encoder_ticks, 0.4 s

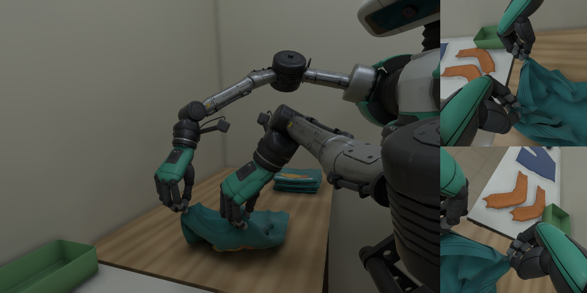R joints 116 6 -128 66 -43 45 152, 569 43 932, -8 -18 -98, 37 91 -20, 0, tips 12 47 120, 21 57 125, 4 54 123, -13 52 122, -27 54 109. L joints 75 52 -77 132 44 -83 107, 431 71 928, 0 -36 -93, -93 -34 14, 1, tips 14 -41 123, 21 -56 125, 4 -57 124, -13 -53 122, -28 -55 109. Torso joints 248. Base. Camera 350 615 1160, 22 -96 -15, -98 -21 -6
3373,2121,596,2800,1559,2566,3774,0,12,47,120,21,57,125,4,54,123,-13,52,122,-27,54,109,2897,2640,1168,3554,2554,1104,3261,1,14,-41,123,21,-56,125,4,-57,124,-13,-53,122,-28,-55,109,248,0,0,2048

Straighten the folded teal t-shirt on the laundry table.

3318,2065,613,2721,1521,2583,3803,1,16,55,117,20,46,121,4,53,123,-13,52,122,-27,54,109,2856,2696,1161,3558,2513,1167,3270,0,17,-57,116,20,-46,121,4,-54,123,-13,-53,122,-28,-54,109,247,0,0,2048
